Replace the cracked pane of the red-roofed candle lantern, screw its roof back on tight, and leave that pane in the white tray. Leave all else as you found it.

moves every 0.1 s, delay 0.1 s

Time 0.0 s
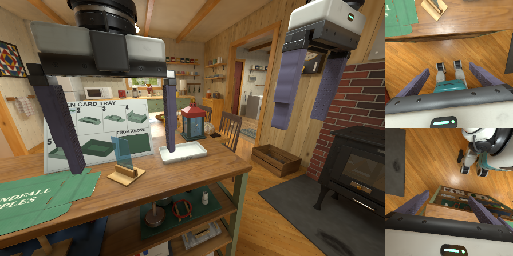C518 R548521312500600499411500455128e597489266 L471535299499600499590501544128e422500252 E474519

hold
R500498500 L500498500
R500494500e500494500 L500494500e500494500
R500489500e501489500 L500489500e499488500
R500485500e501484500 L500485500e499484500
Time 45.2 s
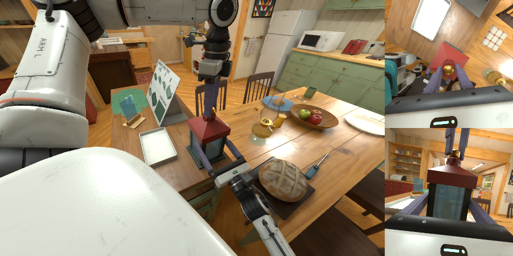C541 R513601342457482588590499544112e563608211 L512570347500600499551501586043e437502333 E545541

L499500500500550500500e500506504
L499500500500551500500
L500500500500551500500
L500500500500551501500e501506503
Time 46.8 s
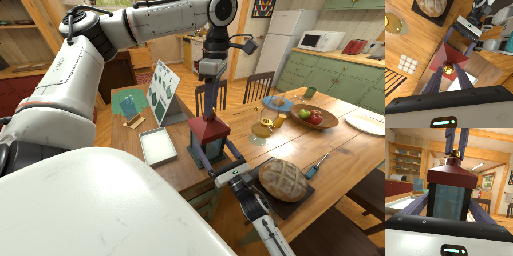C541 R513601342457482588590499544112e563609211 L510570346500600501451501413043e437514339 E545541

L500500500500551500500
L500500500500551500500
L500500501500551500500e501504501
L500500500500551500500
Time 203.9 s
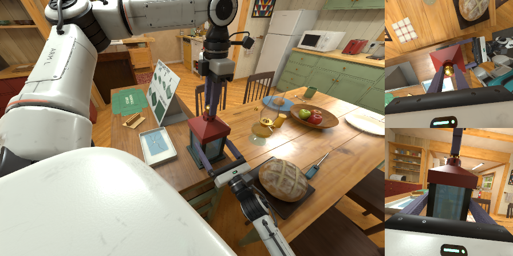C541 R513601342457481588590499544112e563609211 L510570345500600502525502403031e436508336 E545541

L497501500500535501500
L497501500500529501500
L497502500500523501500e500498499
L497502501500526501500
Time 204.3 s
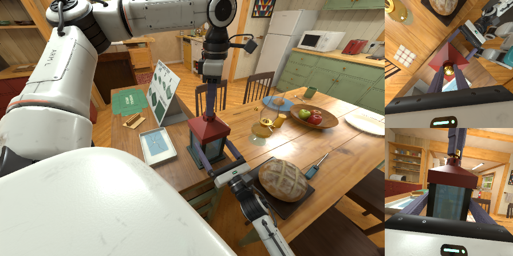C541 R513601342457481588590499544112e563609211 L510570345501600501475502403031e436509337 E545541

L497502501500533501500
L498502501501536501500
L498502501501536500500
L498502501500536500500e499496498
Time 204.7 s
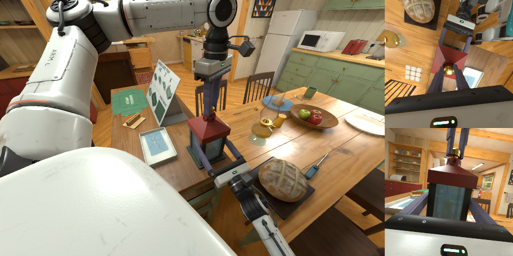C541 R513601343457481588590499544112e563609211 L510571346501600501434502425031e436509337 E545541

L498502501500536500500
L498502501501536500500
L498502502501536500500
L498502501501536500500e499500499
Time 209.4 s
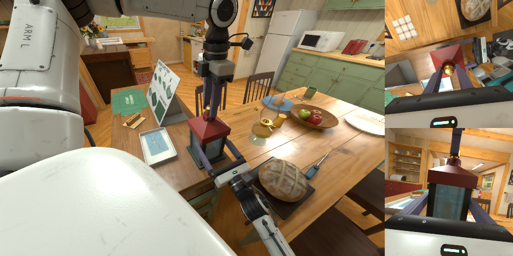C541 R513601342457481588590499544112e563609211 L510571345499600501544502410044e437495328 E545541

L500500500500450500500e499501500
L500500500500450500500e499500500
L500500500500450500500e499501501
L500500500500449500500e500500500
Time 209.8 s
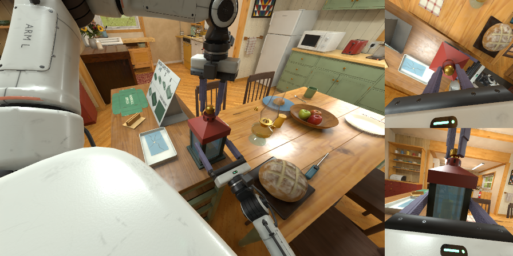C541 R513601342457481588590499544112e563609211 L511571345498600500594501467044e437495329 E545541

L500500499500449500500e499501500
L500500500500450500500e500500500
L500500500500450500500e500498499
L500500500500450500500e500500500
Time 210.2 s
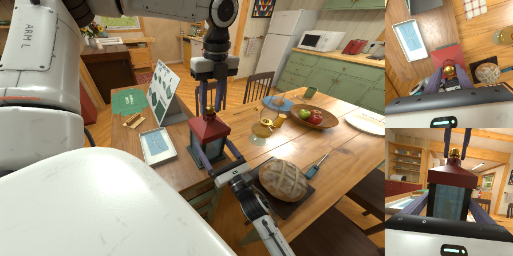C541 R513601342457481588590499544112e563609211 L512571346499600499591502542044e438496329 E545541

L500500500500451500500
L500500501500454499500
L500499500500464499500
L499500499500476500500
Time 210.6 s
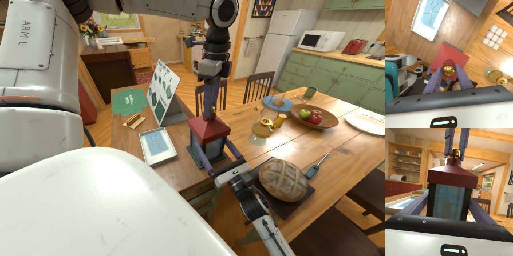C541 R513601342457481588590499544112e563609211 L511571347500600499538501593044e438493327 E545541

L499501500500487500500
L500500500
hold
hold
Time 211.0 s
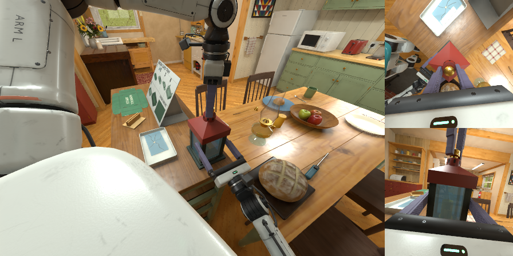C541 R513601342457481588590499544112e563609211 L511571347501600499515501599044e438492326 E545541

L500500500500501500460
L500500500500500500460
L500500500500500500460
hold
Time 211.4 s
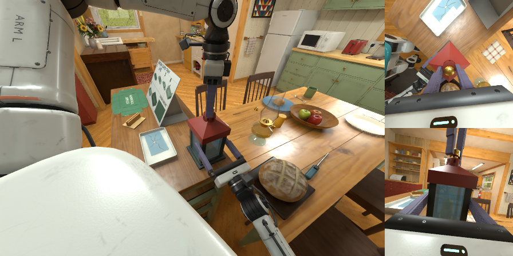C541 R513601342457482588590499544112e563609211 L511571347501600499515501599044e438492326 E545541

L500500500500500500460
L500500500500500500490
L500500500500503500490
L500500499500507500490
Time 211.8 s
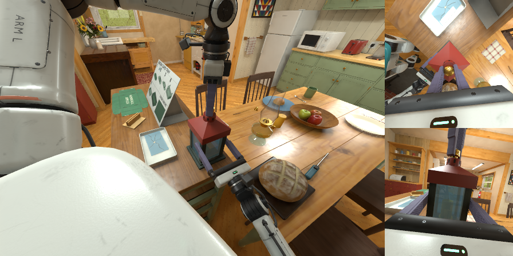C541 R513601342457481588590499544112e563609211 L511571347501600499516501599031e438492326 E545541

L500500499500513500500
L500500499500520500500
L500500499500526500500
L500500499500532500500e498510508
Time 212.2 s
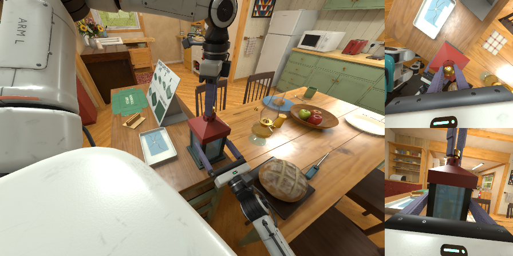C541 R513601342457481588590499544112e563609211 L511571347501600499539501592031e438493327 E545541

L500500499500536500500
L500500499500537500500
L500500499500536500500
L500500499500536500500
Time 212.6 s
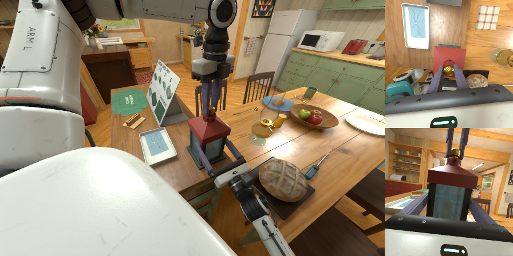C541 R513601342457481588590499544112e563609210 L512571346500600498581501559031e437497329 E545541

L500500499500537500500
L500500499500537500500
L500500499500532500500
L499500499500525500500e499507504
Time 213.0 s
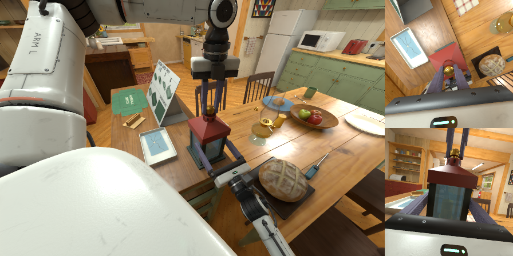C541 R513601342457481588590499544112e563609211 L512571346499600499600501509031e437500331 E545541

L499500499501525500500
L499500499501531500500
L499500499500535500500
L499500499500536500500
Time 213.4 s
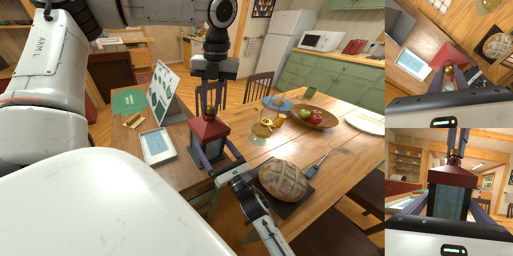C541 R513601342457481588590499544112e563609211 L511571345499600500594501466031e436502333 E545541

L499500499500536500500
L499500499500536500500e500508504
L499500499500537500500
L499499499500537500500
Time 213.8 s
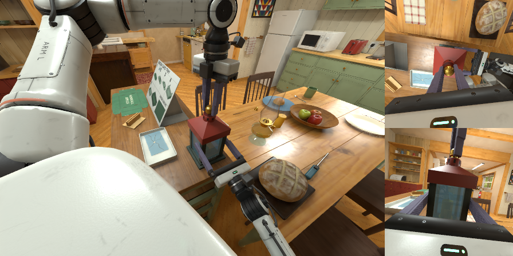C541 R513601342457482588590499544112e563608211 L511571345499600501562501422031e436504334 E545541

L498499499500536500500
L498499499500536500500
L498499499500537501500e500507504
L498499499500537501500
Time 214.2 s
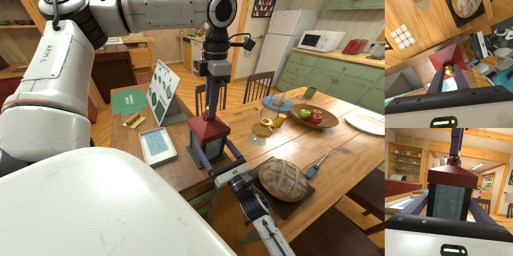C541 R513601342457481588590499544112e563608211 L510571345500600501512501401031e436506335 E545541

L498500500500532500500
L498500500500525500500
L498500500500525500500
L498500500501530500500e500496498
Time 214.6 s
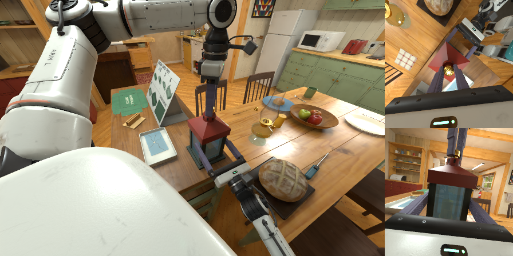C541 R513601342456482588590499544112e563608211 L510571345501600501467501406031e436509336 E545541

L498500500501534501500
L498499500501536501500
L498499500501537500500
L498499500500537500500e499498499
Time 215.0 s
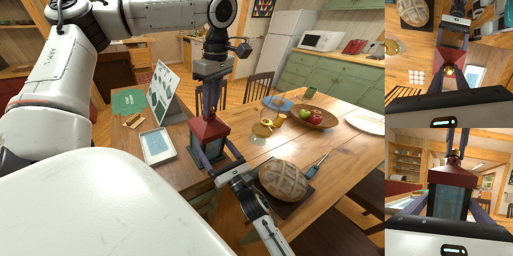C541 R513601342456481588590499544112e563608211 L509571346501600501424502435031e436508336 E545541

L499499500500536500500
L499500501501536500500
L499500501501537500500
L499500500501536500500e500499499
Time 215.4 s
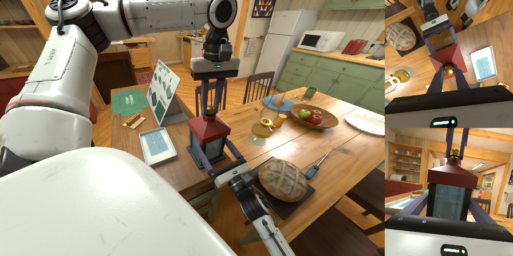C541 R513601342457481588590499544112e563608211 L509571346502600501401502485031e436508336 E545541

L500500500500536500500
L500500500500536500500
L500500501500532500500
L500500501500525500500
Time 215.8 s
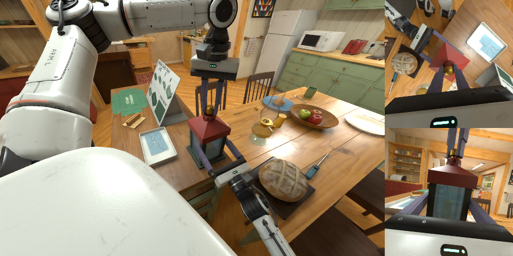C541 R513601342457481588590499544112e563608211 L510571347502600500408502538031e436509336 E545541

L500500501500524500500
L500500501500530500500
L500500501500532499500
L500500501500528499500
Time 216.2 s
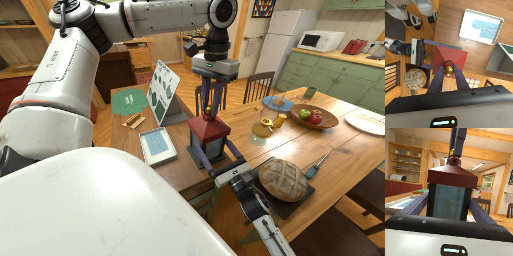C541 R513601342457481588590499544112e563608211 L510571347501600499432502573031e436510337 E545541

L500499500500522500500
L500499500500516500500
L500499500500510499500
hold
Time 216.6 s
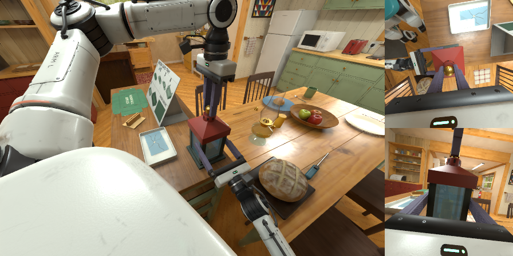C541 R513601342457481588590499544112e563608211 L510571347501600499457502590031e436511337 E545541

L500499500500501500500
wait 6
L500498500500500500514
L500498500500500500512
hold
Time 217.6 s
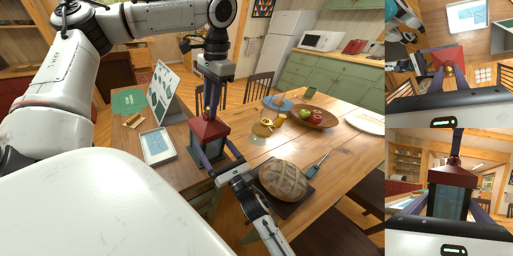C541 R513601342456482588590499544112e563608211 L510571347501600499459502591031e436511337 E545541

hold
L500500500
hold
hold
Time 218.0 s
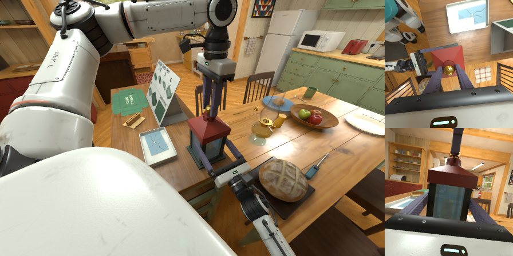C541 R513601342457481588590499544112e563608211 L510570347502600499459502591043e436510337 E545541

L500500500
L500499500500495500500
L500499500500487500500
L500500500500475500500
L500500500500463500500
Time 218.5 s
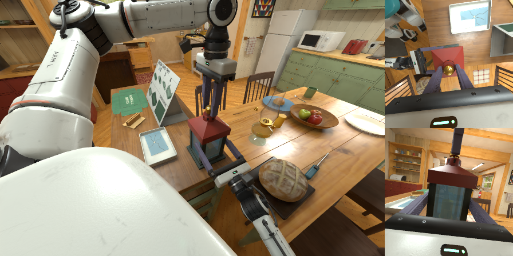C541 R513601342457482588590499544112e563608211 L510570347502600499450502587043e436510337 E545541

L499500499500455500500e499496498
L500500499500451500500
L500500500500449500500
L500499500500449500500
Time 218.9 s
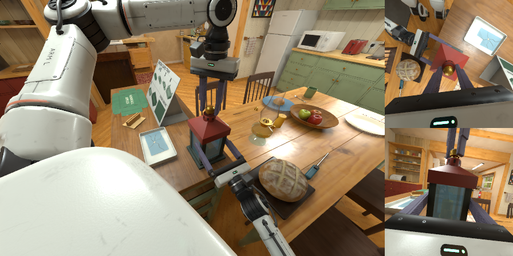C541 R513601342457481588590499544112e563608211 L510570347502600500408502539043e436508336 E545541

L499500500500450500500e500495498
L500500500500450500500
L500501500500449500500
L500500500500449500500
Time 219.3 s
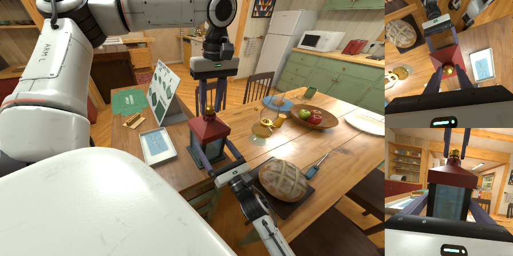C541 R513601342457481588590499544112e563609211 L509571346501600501407502463043e436505334 E545541

L500500500500450500500
L500500501500450500500
L500500500499450500500
L500499499499450500500e501494496
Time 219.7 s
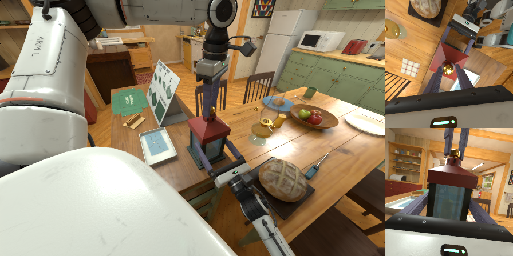C541 R513601342457481588590499544112e563609211 L509571345500600502459502409043e436501332 E545541

L501500500500449500500
L500500500500449500500
L500500500500450500500
L500500500500450500500e502494496
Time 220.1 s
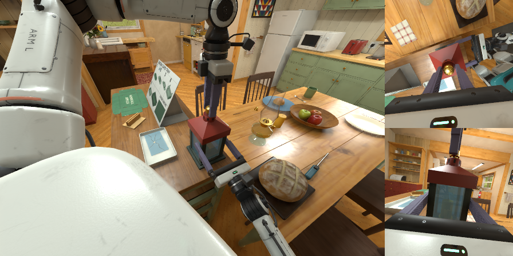C541 R513601342457481588590499544112e563609211 L510570345499600501535501406043e437497330 E545541

L500499500500449500500e501499499
L501499500500449500500e501500500
L501500500499450500500e501500501
L500501499499450500500e500501501
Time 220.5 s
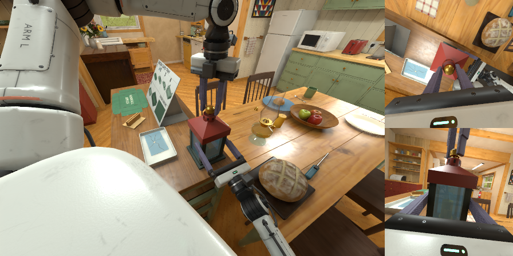C541 R513601342457481588590499544112e563609211 L511570345499600500591501458043e437495328 E545541

L500501500500450500500e499501500
L500500500500450500500
L500500500500449500500e499499500
L499500500500449500500e499501501
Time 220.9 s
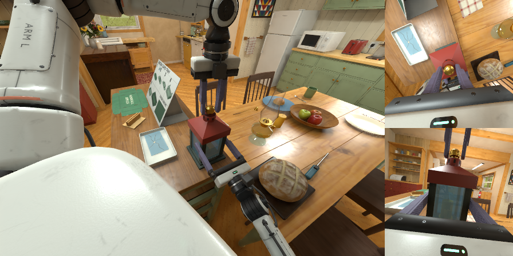C541 R513601342457481588590499544112e563608211 L512570346499600499594501533043e438495328 E545541

L499500500500450500500e498503501
L500499500500452500500
L500500501500459500500
L500500500500470500500
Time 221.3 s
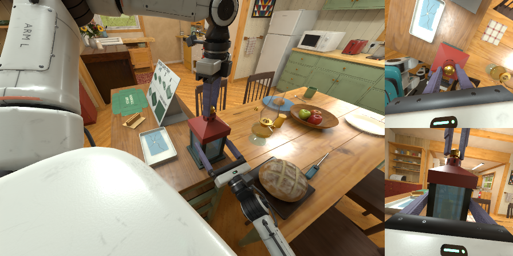C541 R513601342457481588590499544112e563609211 L511570346500600498545502589043e438495328 E545541

L500500500500482500500
L500500500500492500500
hold
hold
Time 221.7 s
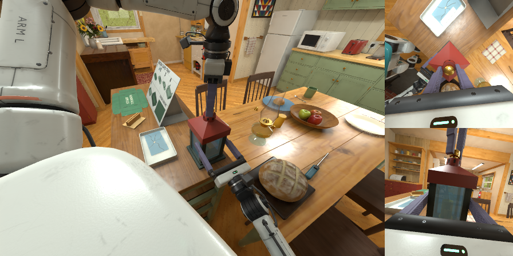C541 R513601342457481588590499544112e563609211 L511570347500600498515502599043e438492326 E545541

hold
hold
L500501500
hold
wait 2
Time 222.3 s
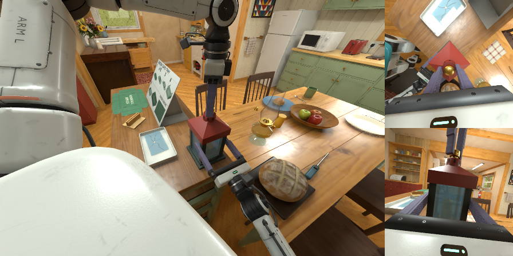C541 R513601342457482588590499544112e563608211 L511570347501600498515502599043e438492326 E545541

L500500500500500500460
L500500500500500500460
L500500500500500500460
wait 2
L500500499500500500490
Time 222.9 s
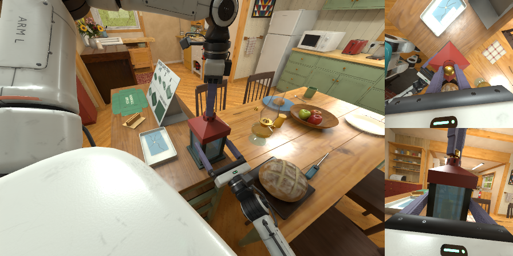C541 R513601342457481588590499544112e563608211 L511570347501600498515502599031e438492326 E545541

L500500499500503500490
L500500499500508500490
L500500499500514500500
L500500499500520500500e497507506
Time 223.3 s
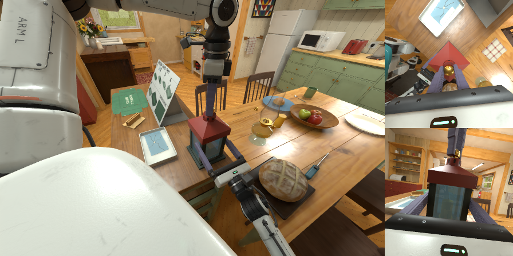C541 R513601342457481588590499544112e563609211 L511570347501600498521501598031e438493326 E545541

L500500499500526500500
L500500499500532500500
L500500499500535500500
L500500499500536500500
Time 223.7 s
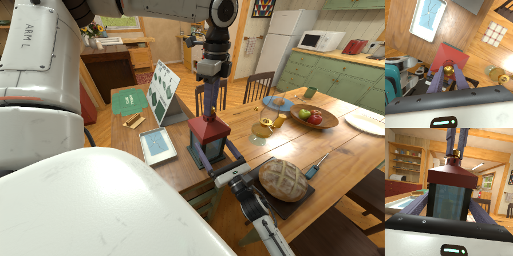C541 R513601342457481588590499544112e563609211 L511571347500600498556501583031e437496329 E545541

L500500499500537500500
L500500499500537500500
L500500499500537500500
L500500499500537500500e498510506
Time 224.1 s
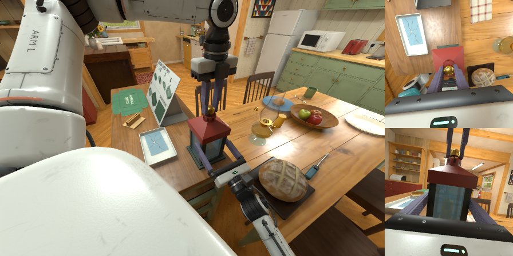C541 R513601342457481588590499544112e563609211 L512571346499600499591501541031e437499331 E545541

L500500499500532500500
L500500499500525500500
L500500499500525500500
L500500499500531500500
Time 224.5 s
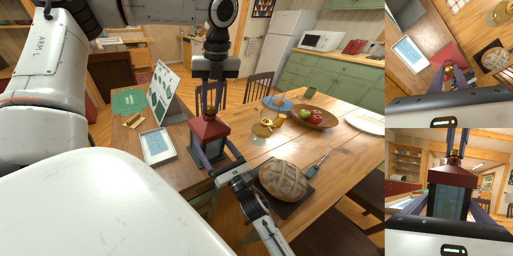C541 R513601342457482588590499544112e563609211 L512571346498600499600502495031e437502333 E545541

L499500499500535500500
L499500499500536500500
L499500499500536500500
L499500499500536500500e498509504
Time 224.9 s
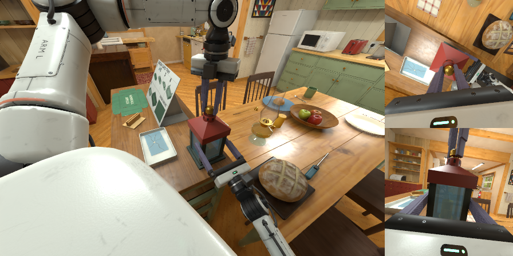C541 R513601342457482588590499544112e563609211 L511571345498600500585502447031e436504334 E545541

L498500499500537500500
L498500499500537500500
L498500499500536500500
L499500499500536500500
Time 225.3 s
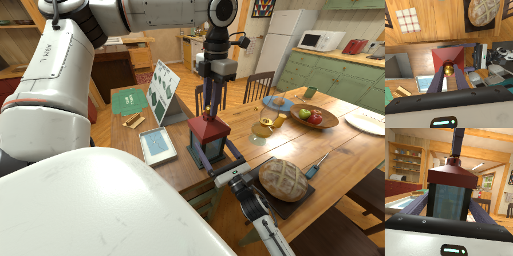C541 R513601342457481588590499544112e563608211 L510570345499600501544502410031e436506335 E545541

L499500499500536500500
L499500500500536500500
L499500500500533500500
L498500500500526500500
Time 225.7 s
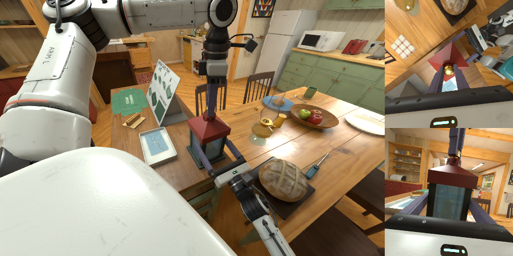C541 R513601342457481588590499544112e563608211 L510571345500600502491502400031e436508336 E545541

L499501500500525500500e499499500
L499501500500530500500
L499501500500534500500
L499501500500536500500
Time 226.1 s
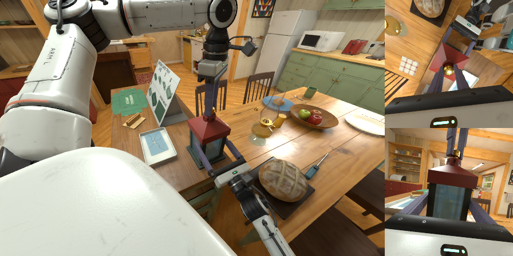C541 R513601342457481588590499544112e563609211 L510571345500600501450502413031e436508336 E545541

L499501500500536500500e500498499
L499501501500536500500
L499501501500536500500
L499501501501536500500
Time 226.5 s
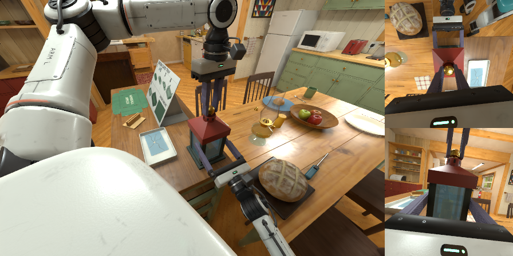C541 R513601342457481588590499544112e563609211 L509571346501600501412502452031e436508336 E545541

L499501501501536500500e499500499
L499500501500536500500
L499500501500536500500
L499500500500536500500
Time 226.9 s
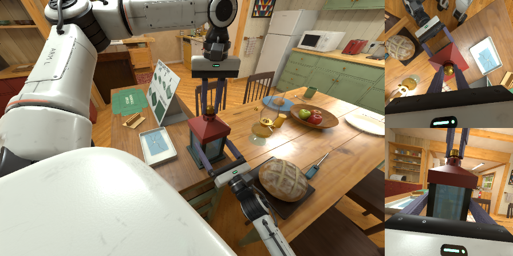C541 R513600342457481588590499544112e563608211 L509570347502600500400502506031e436508336 E545541

L499500500500532500500
L499500500500525500500
L499500500500524500500e499493497
L499500500500530500500
